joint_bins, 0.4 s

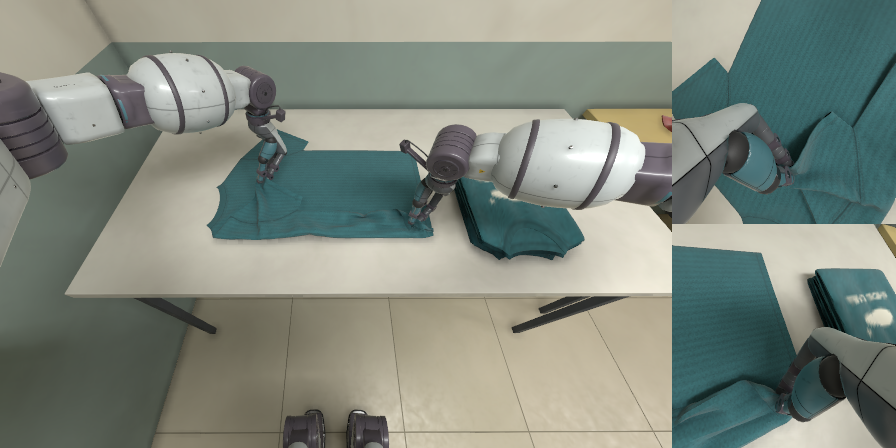R joints 99 55 -99 114 -117 79 -69, 609 -227 844, -28 31 -91, 61 -68 -42, 0, tips 18 43 154, 26 62 154, 6 65 155. L joints 105 34 -103 74 90 -80 9, 741 225 865, -60 36 -71, -61 37 70, 0, tips 21 -47 154, 29 -65 155, 6 -61 155. Torso joints 486. Base. Head 0 56. Camera 183 0 1438, 56 0 -83, 0 -100 0

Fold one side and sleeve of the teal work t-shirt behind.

127 129 129 126 132 126 124 0 128 128 128 128 128 128 128 128 128 125 125 128 123 127 129 126 0 128 128 128 128 128 128 128 128 128 128 128 128 128 128 128
